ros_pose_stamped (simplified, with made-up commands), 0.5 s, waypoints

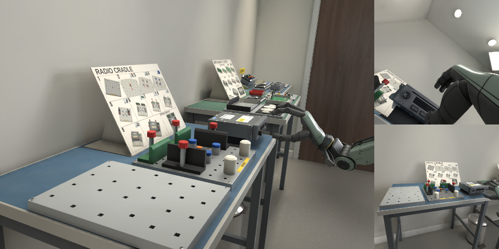R 376 -381 902, 82 -55 -14, 11 -8 99, 66, tips 20 14 149, 27 99 150, 6 99 150, -16 99 146. Base. Camera 892 618 1157, -18 -95 -24, -98 17 5
pose: {position: {x: 0.3755, y: -0.3812, z: 0.9025}, orientation: {x: 0.666, y: 0.355, z: 0.310, w: 0.578}}
gripper: {position: 0.0662}
thumb: {thumb_x: 0.0196, thumb_y: 0.0136, thumb_z: 0.1486}
index: {index_x: 0.0271, index_y: 0.0989, index_z: 0.1498}
middle: {middle_x: 0.0055, middle_y: 0.0989, middle_z: 0.1500}
ring: {ring_x: -0.0160, ring_y: 0.0993, ring_z: 0.1455}
base: {forward: 0.0000, left: 0.0000, turn_left: 0.000}

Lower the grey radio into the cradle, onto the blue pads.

pose: {position: {x: 0.3756, y: -0.3814, z: 0.8819}, orientation: {x: 0.666, y: 0.356, z: 0.310, w: 0.578}}
gripper: {position: 0.0656}
thumb: {thumb_x: 0.0190, thumb_y: 0.0137, thumb_z: 0.1489}
index: {index_x: 0.0271, index_y: 0.0992, index_z: 0.1499}
middle: {middle_x: 0.0055, middle_y: 0.0992, middle_z: 0.1500}
ring: {ring_x: -0.0160, ring_y: 0.0992, ring_z: 0.1455}
base: {forward: -0.0002, left: 0.0000, turn_left: 0.000}
